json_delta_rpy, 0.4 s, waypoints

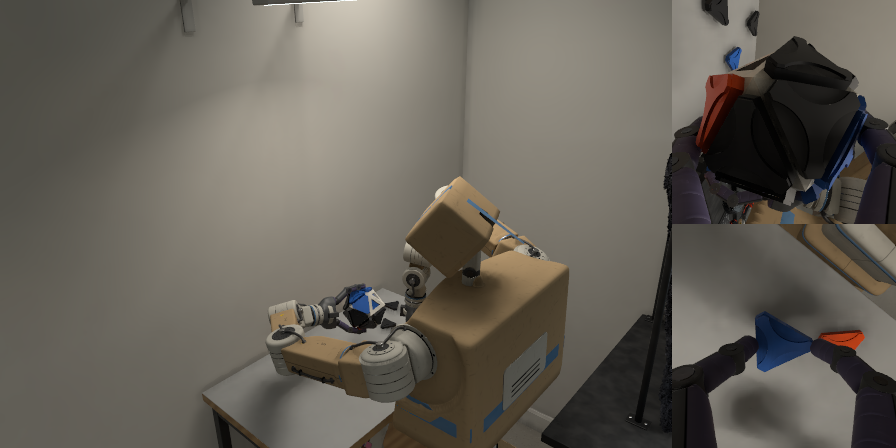R 290 -141 74, 3 3 -100, -52 85 1, 43, tips 0 -30 146, 0 30 147. L 448 -97 165, -24 -95 -20, 22 -25 94, 115, tips 0 64 148, 0 -68 147. Base. Camera -529 935 1020, 67 -64 -38, -71 -70 -5

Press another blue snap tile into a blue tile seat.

{"right": {"position": {"x": 19.6, "y": 8.5, "z": 90.9}, "rotation": {"roll": 2.0, "pitch": -6.6, "yaw": 1.7}, "grip": 0.22, "thumb": {"thumb_x": 0.0, "thumb_y": 9.4, "thumb_z": -2.0}, "index": {"index_x": 0.0, "index_y": -12.9, "index_z": -2.7}}, "left": {"position": {"x": 1.4, "y": 6.5, "z": 2.6}, "rotation": {"roll": 4.0, "pitch": 16.6, "yaw": 3.6}, "grip": 0.80, "thumb": {"thumb_x": 0.0, "thumb_y": -29.3, "thumb_z": 2.1}, "index": {"index_x": 0.0, "index_y": 47.5, "index_z": 2.9}}, "base": {"forward": 0.1, "left": 0.0, "turn_left": 0.0}}
